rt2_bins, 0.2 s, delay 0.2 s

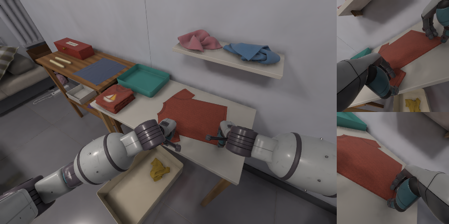R 625 -160 770, 6 -1 -100, 99 -12 7, 30, tips 21 33 153, 30 83 155, 6 83 155. L 580 91 772, 7 -1 -100, -99 12 -7, 30, tips 22 -33 154, 30 -83 155, 6 -83 154. Base. Head 12 48. Camera 216 16 1382, 65 14 -74, 21 -98 0

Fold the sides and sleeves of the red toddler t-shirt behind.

0 128 128 126 128 128 128 190 128 128 128 128 128 128 128 128 128 128 128 126 128 128 128 190 128 128 128 128 128 128 128 128 128 128 128 128 128 128
